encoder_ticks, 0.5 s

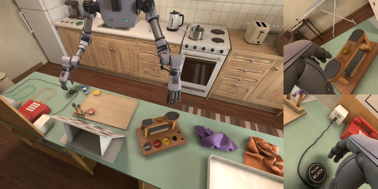R joints -15 28 100 15 -48 20, 406 -435 74, 0 0 -100, 99 -17 0, 68, tips 15 6 124, 24 88 125, 5 88 125, -11 41 66, -27 38 59. L joints 24 25 91 25 -78 0, 592 424 256, 0 0 -100, -100 0 0, 96, tips 15 12 123, 26 -105 124, 5 -106 125, -16 -106 122, -40 -102 103. Torso joints 757. Base. Camera 1207 338 892, -69 -10 -72, -14 99 -1
1876,2362,3186,2219,1502,2271,68,15,6,124,24,88,125,5,88,125,-11,41,66,-27,38,59,2322,2328,3082,2328,1163,2053,96,15,12,123,26,-105,124,5,-106,125,-16,-106,122,-40,-102,103,757,0,0,2048

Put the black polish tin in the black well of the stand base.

1929,2297,3067,2199,1563,2209,68,15,5,124,24,88,125,5,88,125,-11,40,66,-28,38,59,2322,2328,3082,2328,1163,2053,96,15,12,123,26,-105,124,5,-106,125,-16,-106,122,-40,-102,103,757,0,0,2048
